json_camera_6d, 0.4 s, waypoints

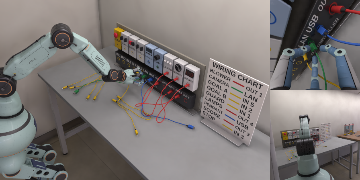R 32 -78 1751, 68 1 73, -32 90 29, 31, tips 0 -23 146, 21 12 146, -20 11 146. Base. Camera 1044, -1 -81 -59
{"arm": {"position": [0.032, -0.078, 1.751], "rotation": [0.662, 0.427, -0.616, -0.318, 0.904, 0.285], "gripper": 0.031, "thumb": [0.000, -0.023, 0.146], "index": [0.021, 0.012, 0.146], "middle": [-0.020, 0.011, 0.146]}, "base": [0.000, 0.000, 0.000]}

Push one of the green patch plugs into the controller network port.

{"arm": {"position": [0.027, -0.072, 1.749], "rotation": [0.643, 0.449, -0.621, -0.173, 0.875, 0.453], "gripper": 0.030, "thumb": [0.000, -0.024, 0.146], "index": [0.021, 0.011, 0.146], "middle": [-0.020, 0.011, 0.146]}, "base": [0.000, 0.000, 0.000]}
